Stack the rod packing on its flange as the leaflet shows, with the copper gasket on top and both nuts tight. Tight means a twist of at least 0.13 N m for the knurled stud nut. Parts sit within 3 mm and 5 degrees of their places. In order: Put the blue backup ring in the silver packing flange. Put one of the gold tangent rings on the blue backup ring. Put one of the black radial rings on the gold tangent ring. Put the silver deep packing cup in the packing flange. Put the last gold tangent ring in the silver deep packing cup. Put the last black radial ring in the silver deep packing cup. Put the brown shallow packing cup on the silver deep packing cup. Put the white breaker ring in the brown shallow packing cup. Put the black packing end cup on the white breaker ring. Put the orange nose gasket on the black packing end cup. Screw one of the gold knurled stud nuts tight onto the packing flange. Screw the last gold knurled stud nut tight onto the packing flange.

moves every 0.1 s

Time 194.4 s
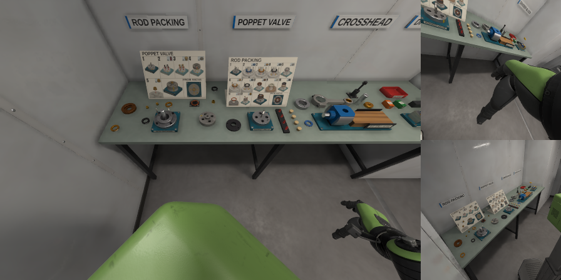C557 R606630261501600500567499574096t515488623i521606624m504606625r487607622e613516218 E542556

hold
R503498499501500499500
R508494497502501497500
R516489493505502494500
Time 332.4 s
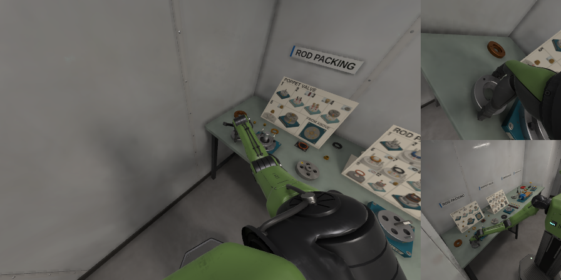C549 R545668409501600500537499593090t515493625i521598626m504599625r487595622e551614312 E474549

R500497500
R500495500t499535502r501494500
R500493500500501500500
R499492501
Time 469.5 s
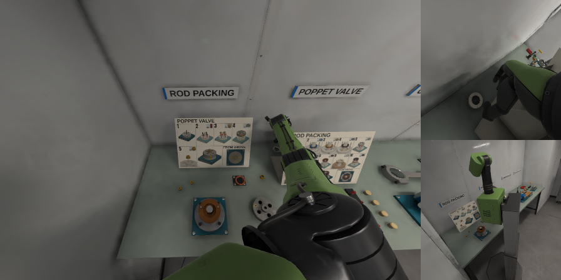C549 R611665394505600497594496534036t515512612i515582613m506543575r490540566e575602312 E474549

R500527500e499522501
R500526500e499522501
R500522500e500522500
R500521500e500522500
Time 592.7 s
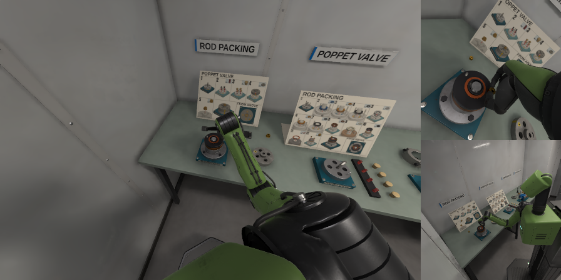C549 R514633369501600501510499599005t519532607i519560609m507544572r490541564e547627295 E474549

Rt501499499i498502499
Rt501497499i498505499
Rt499497499i499505499
Rt495499500i504503500
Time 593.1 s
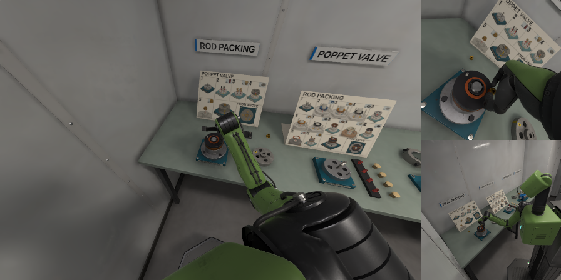C549 R514633369501600501510499599010t519529606i518564608m507544572r490541564e547627295 E474549

Rt490501500i509499500
Rt488502500i511496500
R500500500t491503500i507495500
Rt498506499i501494499
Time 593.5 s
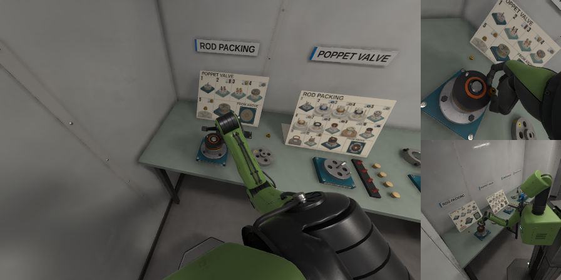C549 R514633369501600501510499599006t506532607i529560608m507544572r490541564e547627295 E474549

Rt505509498i496491497
Rt507511497i494490496
Rt508509497
hold
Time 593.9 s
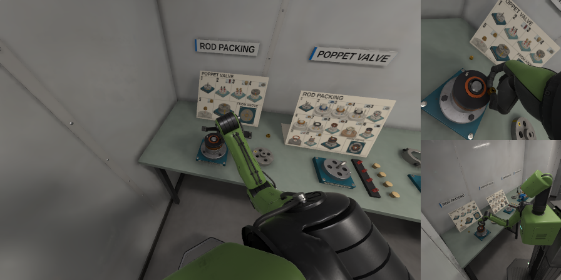C549 R514633369501600501510499599001t509534607i526556608m507544572r490541564e547627295 E474549

Rt508508496i496494496
Rt508508496
Rt508508495i495494496
Rt508509495
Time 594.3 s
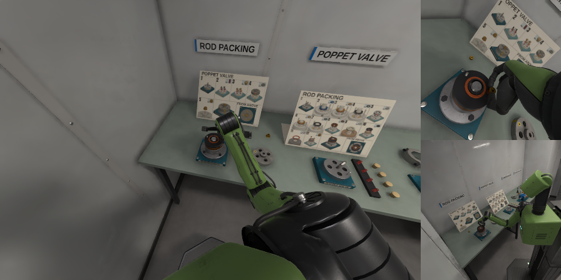C549 R514633369501600501510499599004t514533608i522559609m507544572r490541564e547627295 E474549

Rt507509495i496492496
Rt506509495
Ri500491495
Rt501499499i500501499
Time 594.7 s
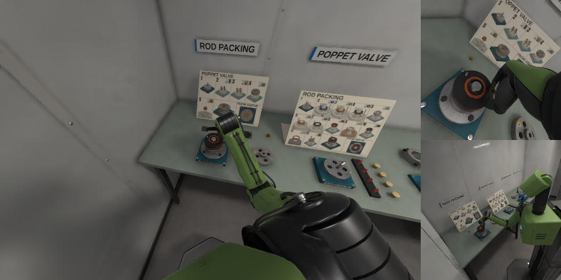C549 R514633369501600501510499599005t520532607i518560609m507544572r490541564e547627295 E474549

Rt501498499i500504499
Rt500497499i499505500
Rt497498500i502504500
Rt492500500i507501500
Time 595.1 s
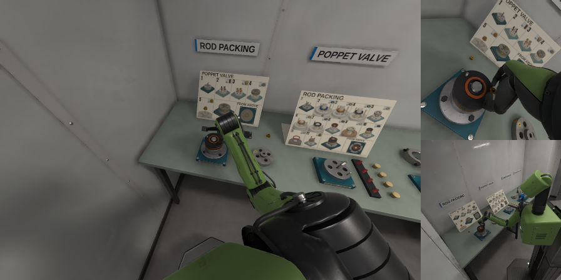C549 R514633369501600501510499599010t518529606i519565609m507544572r490541564e547627295 E474549

Rt488502500i510497500
Rt489503500i509496500
Rt495504500i504494500
Rt502508499i498492498
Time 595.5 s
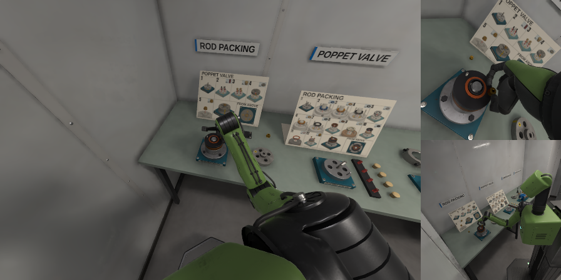C549 R514633369501600501510499599005t507532607i529559609m507544572r490541564e547627295 E474549

Rt506511497i494489496
Rt508509497
hold
Rt507508496i496494496
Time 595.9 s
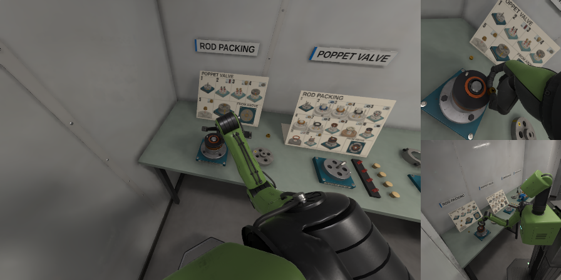C549 R514633369501600501510499599001t509534607i526556608m507544572r490541564e547627295 E474549

Rt508508496
Rt508508496i496494496
Rt508508495i496494496
Rt508509495i496493496
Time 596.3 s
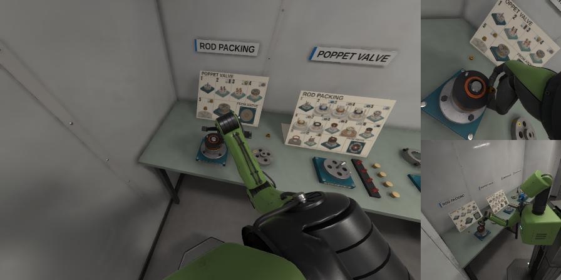C549 R514633369501600501510499599004t515533607i523559609m507544572r490541564e547627295 E474549

Rt507509495
Ri498491496
Rt502499499i497500499
Rt501498499i498503499
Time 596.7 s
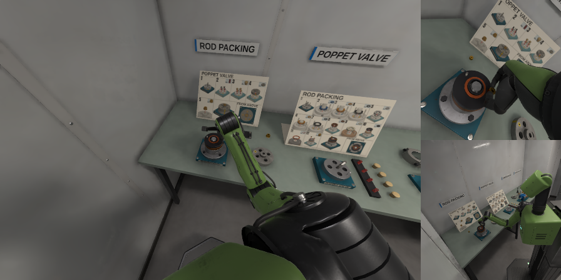C549 R514633369501600501510499599006t519532607i518560609m507544572r490541564e547627295 E474549

Rt501497499i499505499
Rt499498500i501504500
Rt494499500i505502500
Rt489501500i509498500
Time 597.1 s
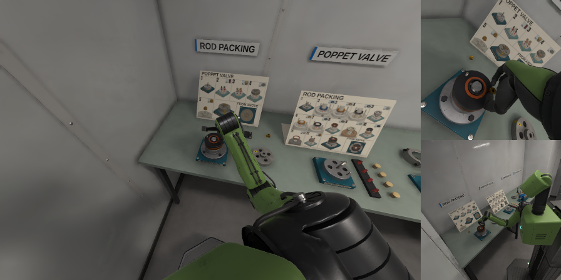C549 R514633369501600501510499599010t516529607i521564609m507544572r490541564e547627295 E474549

Rt488502500i510496500
Rt492504500i506495500
R500500500t499507499i500493499
Rt505510498i495491497
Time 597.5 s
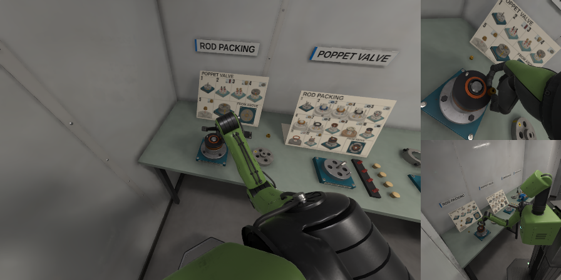C549 R514633369501600501510499599003t506533607i528557608m507544572r490541564e547627295 E474549

Rt508511497i494490496
Rt508508497i496494497
hold
Rt508508496
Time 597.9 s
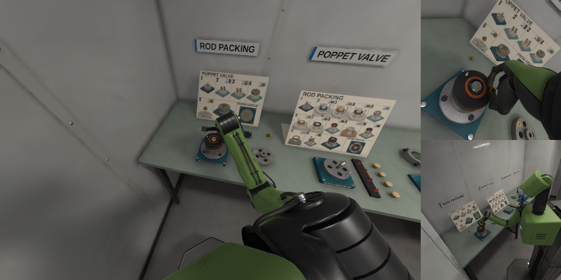C549 R514633369501600501510499599002t510534607i525556608m507544572r490541564e547627295 E474549

Rt508508496i496494496
Rt509508495
Ri495493496
Rt507509494
